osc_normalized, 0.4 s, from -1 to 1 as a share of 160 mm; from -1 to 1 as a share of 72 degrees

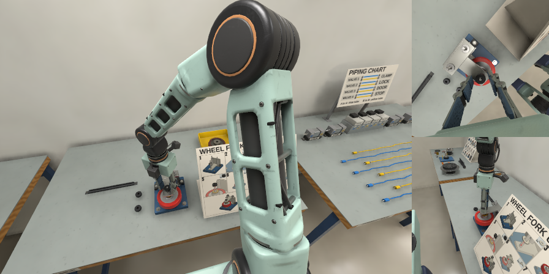R 398 180 129, 0 0 -100, -55 -83 0, 42. Base. Camera 2 116 716, 73 -17 -66, -23 -97 0

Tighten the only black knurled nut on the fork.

[-0.003, 0.002, -0.002, -0.001, 0.001, -0.330, 0.78, 0.000, 0.000, 0.000]
